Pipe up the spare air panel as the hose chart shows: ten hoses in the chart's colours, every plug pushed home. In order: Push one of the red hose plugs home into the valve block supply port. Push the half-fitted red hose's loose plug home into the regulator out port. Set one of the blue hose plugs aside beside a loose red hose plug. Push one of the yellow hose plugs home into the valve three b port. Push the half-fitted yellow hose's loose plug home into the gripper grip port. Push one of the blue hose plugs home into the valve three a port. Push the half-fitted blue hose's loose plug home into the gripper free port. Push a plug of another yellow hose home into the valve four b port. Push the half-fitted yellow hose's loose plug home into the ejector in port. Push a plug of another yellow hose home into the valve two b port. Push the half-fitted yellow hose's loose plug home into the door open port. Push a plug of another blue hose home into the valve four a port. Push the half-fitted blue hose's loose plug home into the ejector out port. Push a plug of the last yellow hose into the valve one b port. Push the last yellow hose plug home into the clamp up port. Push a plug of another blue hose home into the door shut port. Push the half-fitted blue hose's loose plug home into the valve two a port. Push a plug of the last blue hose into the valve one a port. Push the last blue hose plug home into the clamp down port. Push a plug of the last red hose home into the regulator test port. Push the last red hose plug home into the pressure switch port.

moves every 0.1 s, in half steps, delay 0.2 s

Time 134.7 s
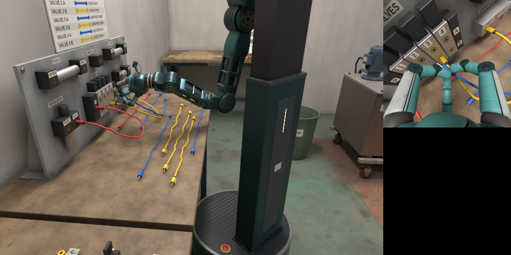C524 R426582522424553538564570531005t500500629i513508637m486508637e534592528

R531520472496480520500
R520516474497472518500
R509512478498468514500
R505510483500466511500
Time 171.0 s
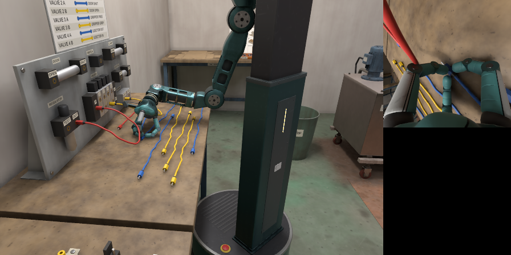C524 R447616491485574435516567573014t500493637i517510636m483510636e525590536

Ri496498500m499500500
Ri498499500
R500506500t500503498i497498497m504498497
Rt500504497i495497495m507496496
Rt500505497i494496495
Ri493496495m508495495
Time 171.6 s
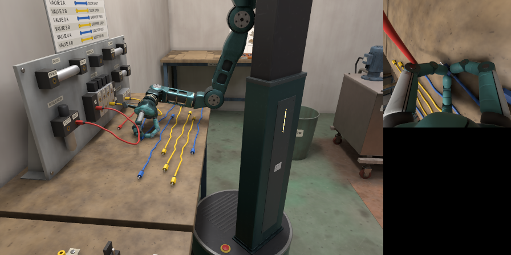C524 R447616491485575435517567573011t500492636i513508637m485509637e524590536

Ri492496494m509495494
R500504500t500504498
R500496500
R500488500
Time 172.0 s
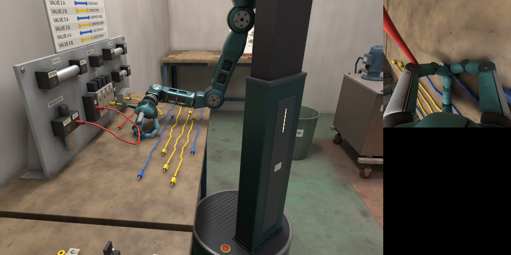C524 R447616491485575435517566573009t500494634i514508637m485509637e524590536

R500476500t500504498i491495493m510494493
R500470500
R500470500
R500476500
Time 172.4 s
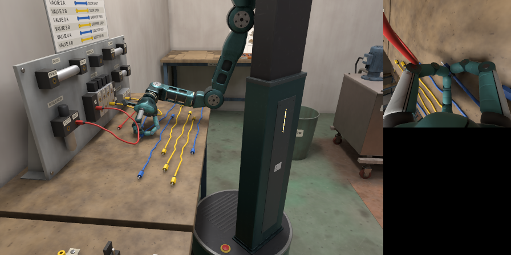C524 R447613491485575435517566573009t500495634i514508637m485509637e524590537

R500486500
hold
hold
hold
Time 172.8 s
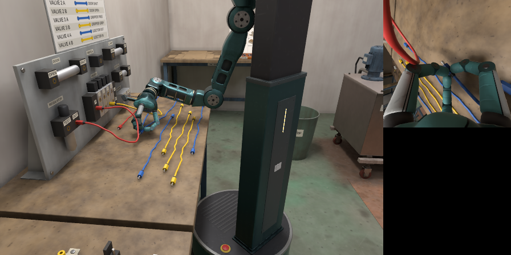C524 R448608491485575435517566573009t500495634i514508637m485509637e524589537

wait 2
R500496500t500505498i489494492m511493492
R500494500t500505497
R505492498498498499500m512493491
R512492496498496499500
R519498495496494500500i488493491
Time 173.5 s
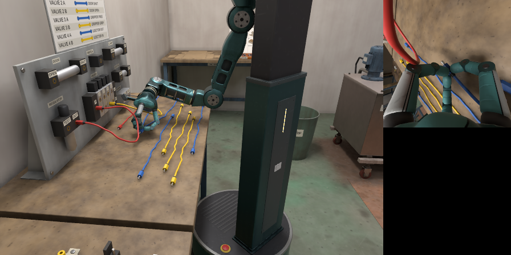C524 R448608491486575435517566573008t500496634i514508637m485509637e524589537

R528504494496490500500
R536510491494488500500
R541510489491486501500t500500502m512493491
R541502491491488501500t500499503i490494492m510494492
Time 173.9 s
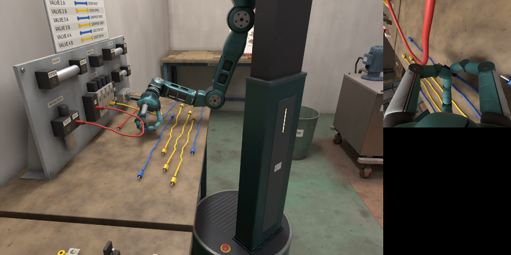C524 R453607490489573432512569572005t500501629i513508637m486508637e526590536

R537488494491494501500t500498504i492495494m509495494
R526460500493502501500
R517436505496508500500
R511422509497514501500
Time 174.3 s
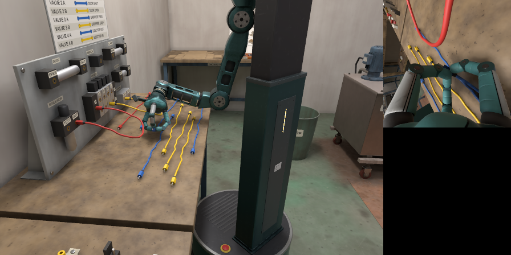C524 R461606488493568427507573568005t500501629i513508637m486508637e531591536

R510420508497516501500
R507428505496514500500i491495492m510494492
R505442504496512500500t500499503i490494492m511494492
R505460504496508500500t500498503i491495492m510494492
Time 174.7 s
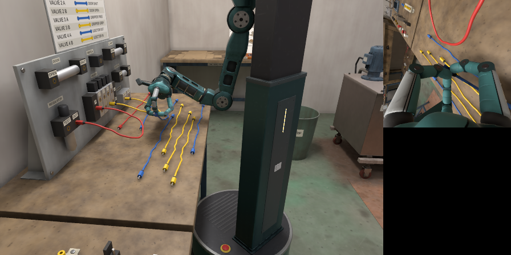C524 R464589490485566427513575565005t500501629i513508638m486508638e534592536

R504474502497506501500
hold
hold
R500500500t500498504i492495494m509495494
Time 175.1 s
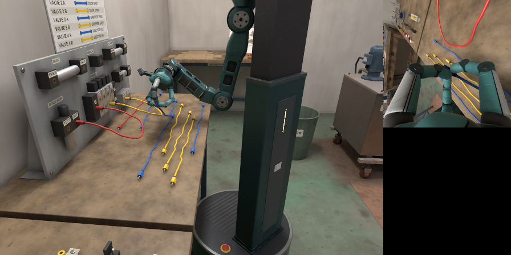C524 R464581490480565427517576562006t500501629i513508637m486508638e535592537

hold
R500498500m509495493
R500490500i492495493e500490500
R500476500e500476500
R500468500e500466500
